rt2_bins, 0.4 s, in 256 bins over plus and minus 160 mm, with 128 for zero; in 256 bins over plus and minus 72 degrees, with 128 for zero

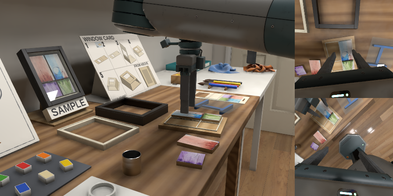R 288 -28 222, 0 0 -100, -78 -63 0, 128. L 532 -71 53, 0 0 -100, 11 -99 0, 69. Base. Camera 243 695 297, 48 -84 -26, -87 -49 -1

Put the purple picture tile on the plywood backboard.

0 162 69 105 129 128 119 0 101 190 144 128 128 130 118 128 128 128
